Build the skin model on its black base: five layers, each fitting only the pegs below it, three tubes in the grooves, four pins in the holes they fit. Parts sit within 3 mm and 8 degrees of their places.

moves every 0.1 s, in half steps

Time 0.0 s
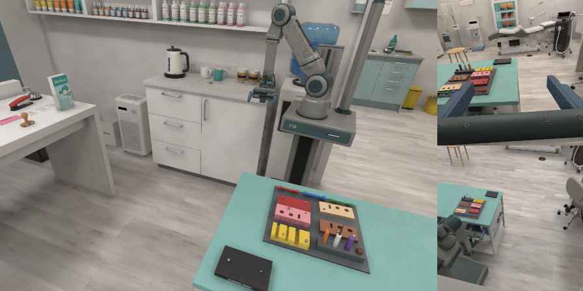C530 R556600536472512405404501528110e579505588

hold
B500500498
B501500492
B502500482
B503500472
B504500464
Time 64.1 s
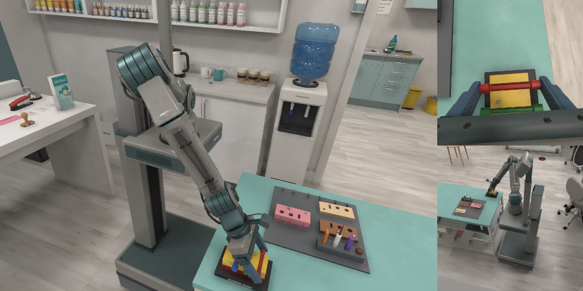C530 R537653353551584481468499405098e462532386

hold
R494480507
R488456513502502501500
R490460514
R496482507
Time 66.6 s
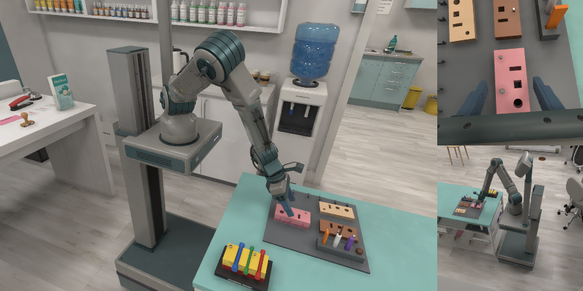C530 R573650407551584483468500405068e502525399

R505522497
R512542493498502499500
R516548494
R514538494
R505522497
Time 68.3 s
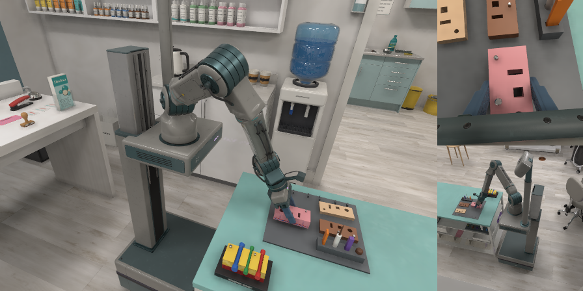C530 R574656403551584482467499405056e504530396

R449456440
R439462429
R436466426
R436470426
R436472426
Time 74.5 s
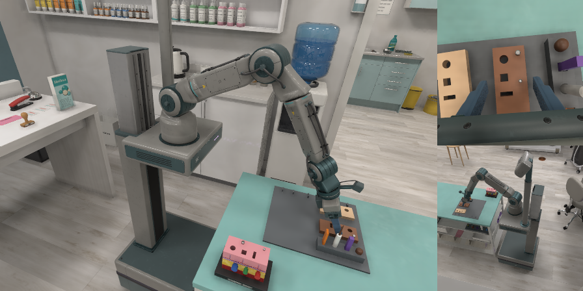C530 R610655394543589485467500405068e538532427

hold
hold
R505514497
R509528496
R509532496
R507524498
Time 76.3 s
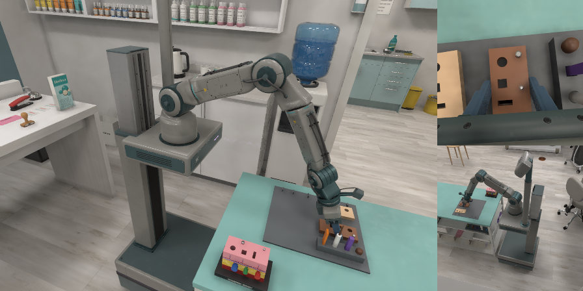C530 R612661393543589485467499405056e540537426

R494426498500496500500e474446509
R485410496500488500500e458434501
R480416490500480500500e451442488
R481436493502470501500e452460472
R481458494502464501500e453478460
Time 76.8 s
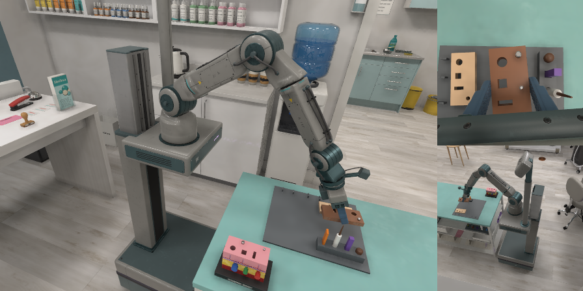C530 R609641392545589491481499402056e530523425

R481468494501462498500e454486458
R481472494501462498500e458492459
R481474494500462500500e461496462
R477476493500462500500e464498465
R475478493502462501500
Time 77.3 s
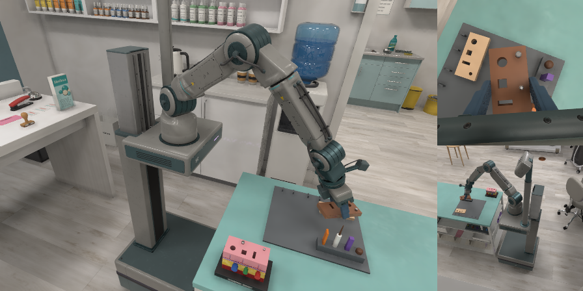C530 R603633390545589507517499401056e519521415

R473478492502462501500
R471482492500462500500
R471486492501462498500
R469486491500462500500
R469488491500462500500
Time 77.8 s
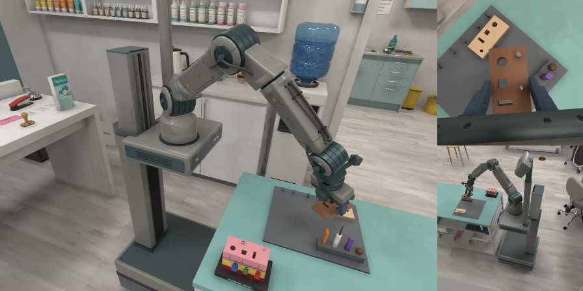C530 R595629388540589523551499414056e512521408

R467490491502462501500
R466492488502462501500
R466494488500462500500
R468494489500462500500
R466494488500462500500
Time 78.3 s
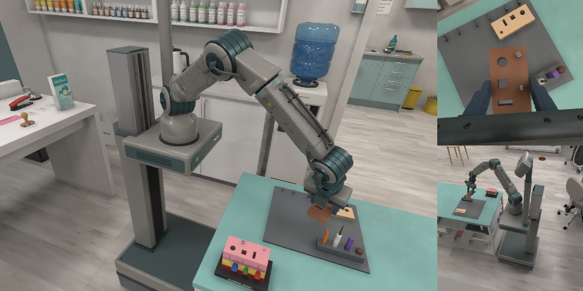C530 R586627385529589535578500437056e508524402

R464496488500462500500e487516480
R466496488500462500500
R466498488500462500500
R466500488500462500500
R465500486500464500500
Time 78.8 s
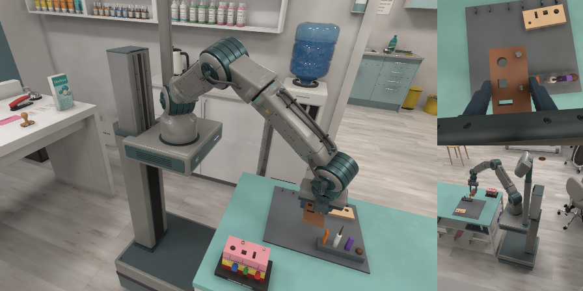C530 R577626382515589543595499469056e505528398

R464500488500464500500
R464502488500462500500
R464502488501462502500
R465502486501462502500
R465502484500462500500
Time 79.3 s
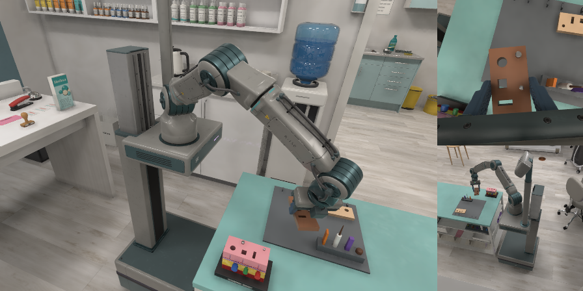C530 R567627379498589546600500504056e505532396

R465502484500462500500
R465502486500462500500
R465502486500462500500e493506494
R465502484500462500500e493506494
R466502482500462500500e495504495
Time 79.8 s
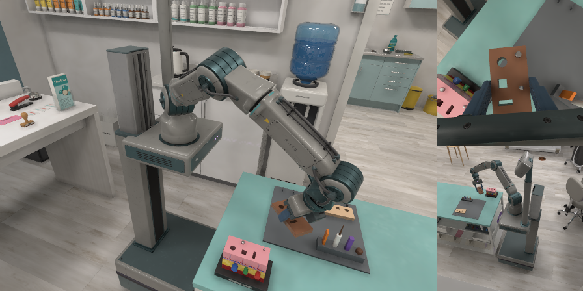C530 R557627374483589542592500539056e504534394

R465504484500462500500
R465504484500462500500
R465504484500462500500
R467502484498462499500
R467504484498462499500
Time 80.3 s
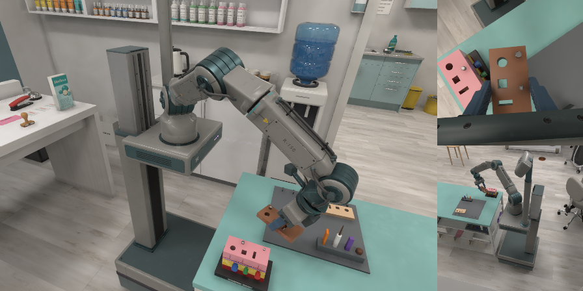C530 R548628370469589533573500569056e503533394

R466504482500464500500
R466504482499464502500
R464506479499462502500
R460508480500462500500
R459514478500468500500
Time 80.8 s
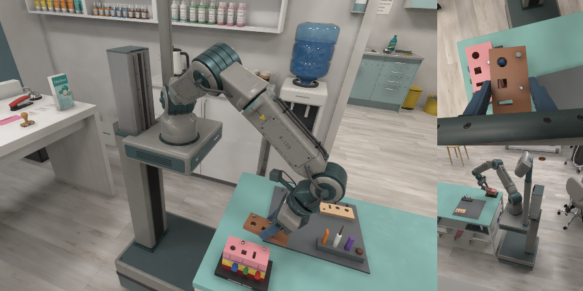C530 R538630365459589520544500590056e501531394

R460522478500478500500e478502490
R469522485500488500500
R483512493
R496502499500498500500
hold
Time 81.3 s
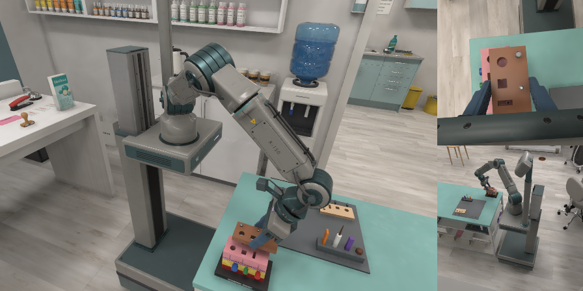C530 R532634362457589516534500594056e497531393

hold
hold
R486504490
R473508480498500499500
R471514479
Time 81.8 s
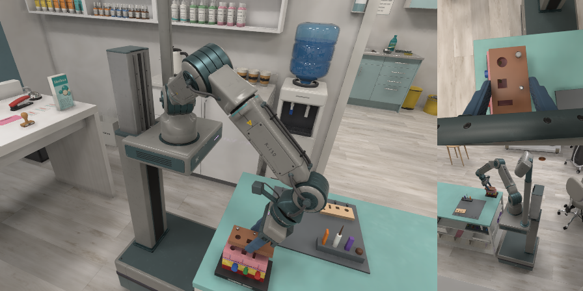C530 R528635359458589515534500594056e496531392

R479518486
R490520493
R497516495
R501514498
R500512500
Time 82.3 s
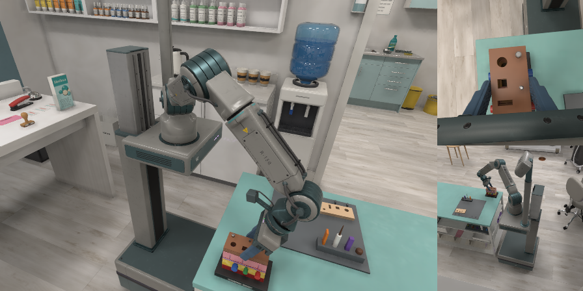C530 R526640357458589515534500594056e495534390

R500508500
hold
hold
R500500500
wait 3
R500500500500500500514
R500500500500500500512
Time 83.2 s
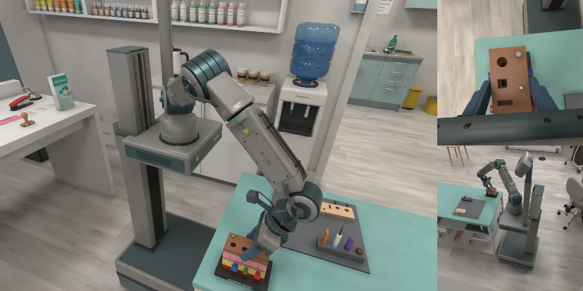C530 R526640357457589515534500594069e495534390

hold
R500500500
R506492502
R519470506
R535460514500494500500
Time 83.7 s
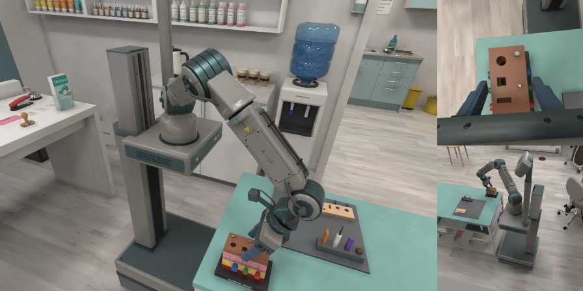C530 R528638357457589515534500594068e496533391

R550472529500480500500
R555490534500468500500
R548498530500462500500
R535500524500462500500
R529502521500462500500
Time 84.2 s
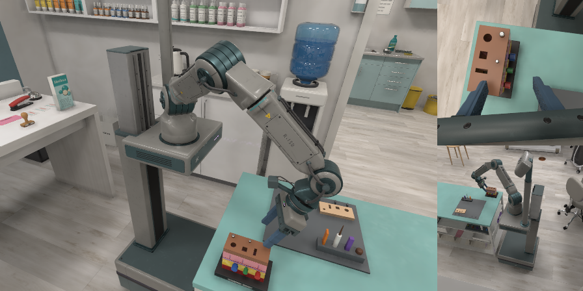C530 R540634365455589503507500600068e504530396

R532502520500462500500e516496511
R532502520500462500500
R532504520500462500500
R532504520500462500500
R533504522500462500500
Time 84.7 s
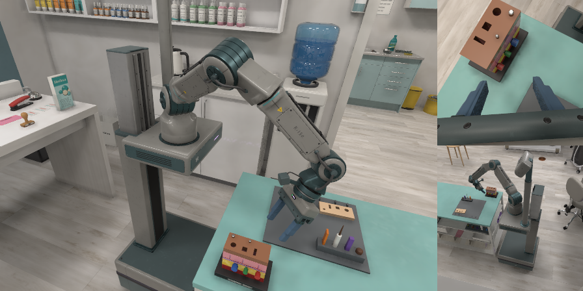C530 R549635370457589487471500596068e509528400

R531504521501462498500
R532504520501460498500
R532502520500460500500
R534502520498462499500e512498510
R535504523498462499500
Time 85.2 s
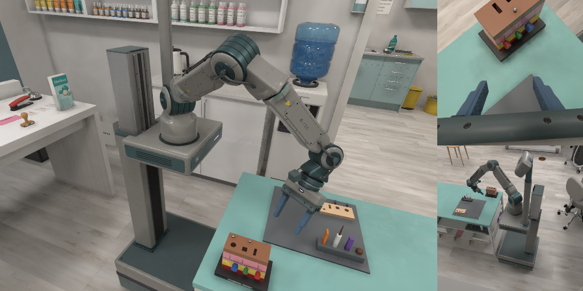C530 R558636376465589472438501579068e512527404

R533506522500462500500
R533504522500462500500
R533504522500462500500
R533504522500462500500
R535506523500462500500
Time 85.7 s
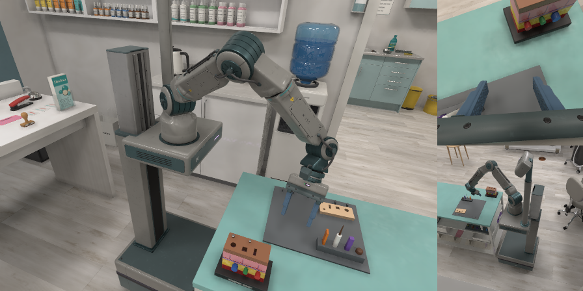C530 R567637381477589461415500552068e516526407

R535506523500462500500
R533504522500462500500e505500504
R533504522500462500500e504502501
R533506522500462500500
R537506525501462498500
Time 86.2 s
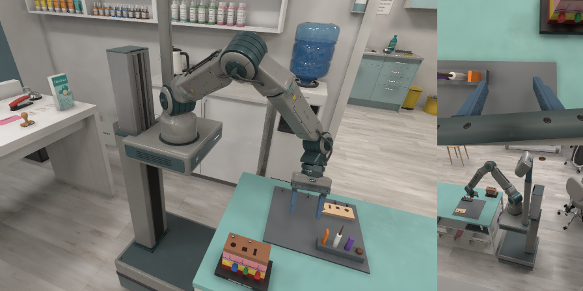C530 R576639387491589455402500519068e518526408

R535506524501462498500
R535506524500462500500
R535506524500462500500
R535506524500460500500
R535506524500460500500e503506497
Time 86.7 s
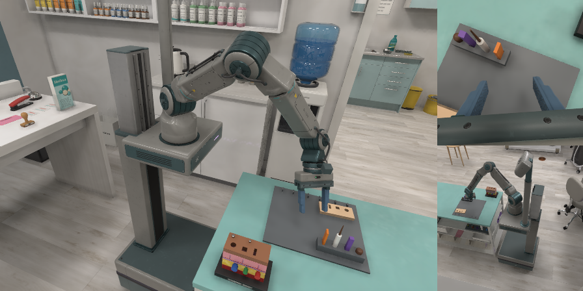C530 R586640394508589455402500482068e520526410

R535508524500462500500e503508497
R535508524501462498500e503508497
R534506526501462498500
R534506526500462500500
R534510526500462500500
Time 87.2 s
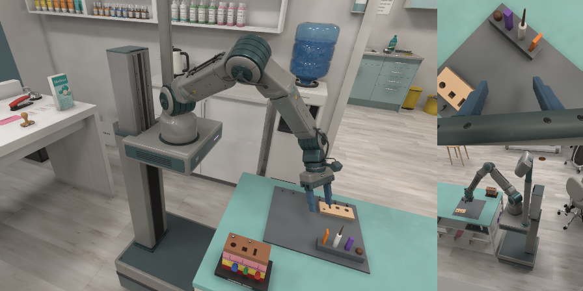C530 R595642401523589461414500449068e521528410

R534510526500462500500
R532510526500462500500
R535508524500462500500e503516490
R534510526501462498500
R532512526501462498500
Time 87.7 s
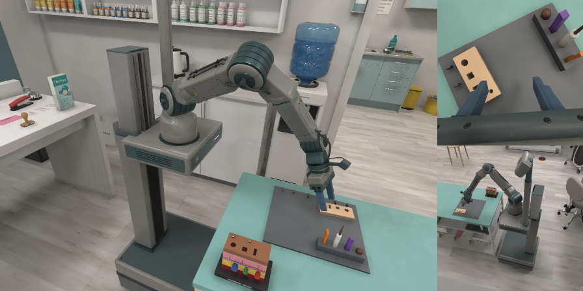C530 R604645408536589472438500422068e523532408

R532512526500462500500
R536514527500460500500
R539522530502460501500
R542528529500466500500
R540536526501478498500e524546496
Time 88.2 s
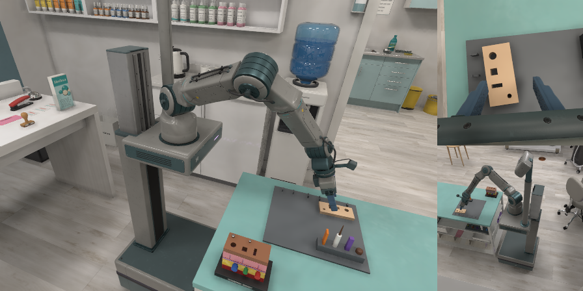C530 R615651415543589486469500405068e527538408

R532536518501488498500
R517522507
hold
R500498500
hold
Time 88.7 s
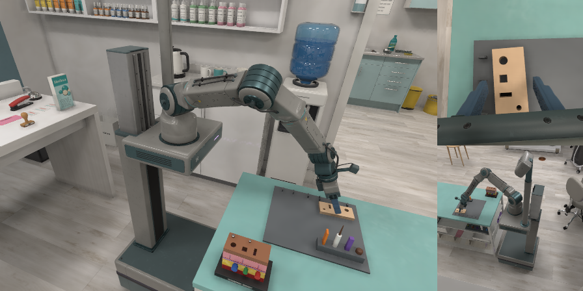C530 R619655418544589488474500403068e530544408

R500500500
hold
R500506500
R504518499
R509528498502502501500
R509528498
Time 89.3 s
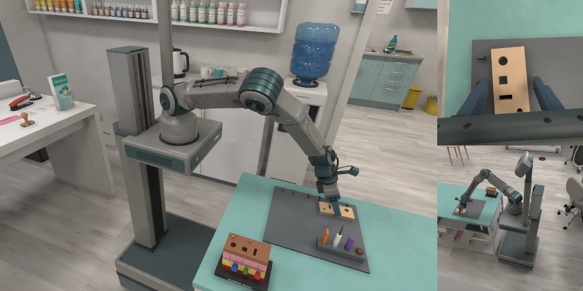C530 R620659418544589488474501404068e532547408

R506522500
R504512501
hold
hold
R498496501
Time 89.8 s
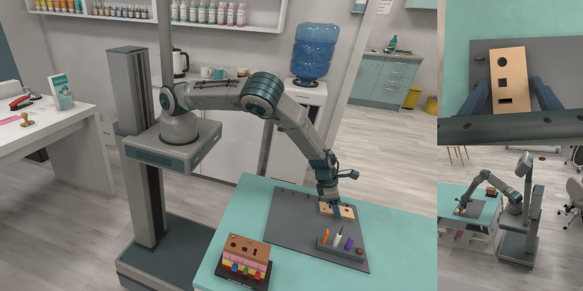C530 R621661417545589489473502404068e532549408

R493482502
R493472502
R493472502e488482497
R496484501
R496494499
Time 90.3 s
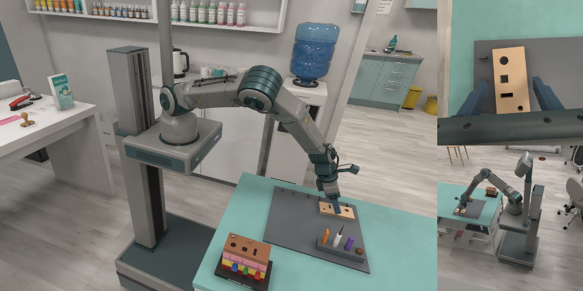C530 R619656418544589489473501404068e530545408

hold
R500498500
hold
hold
R504514499
R509528498501498498500
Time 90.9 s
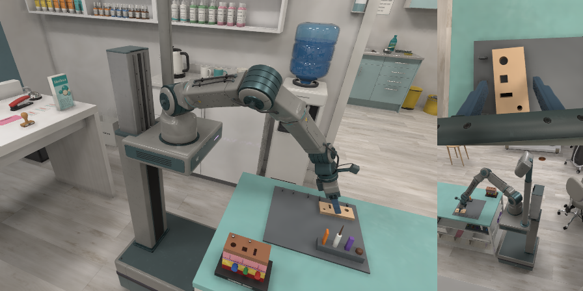C530 R619656418544589489473501404068e531545408

R511530499
R507522498
R504512499
R502508499
hold
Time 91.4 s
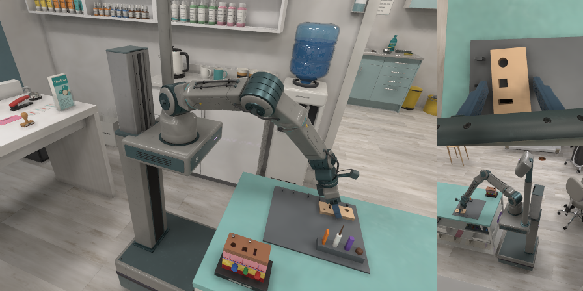C530 R621661418545589490474502403068e532549408

hold
R498494499
R494480500
R491472502
R491472504
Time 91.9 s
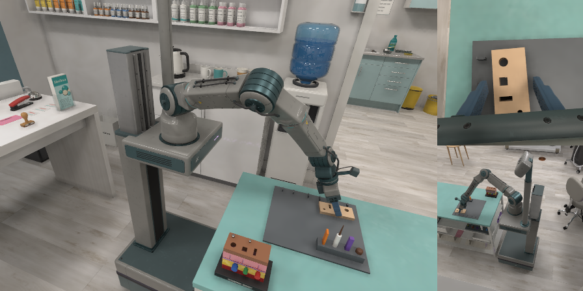C530 R620657418545589489474501403068e531546408

R496484501
R498494499
R498498499
hold
hold
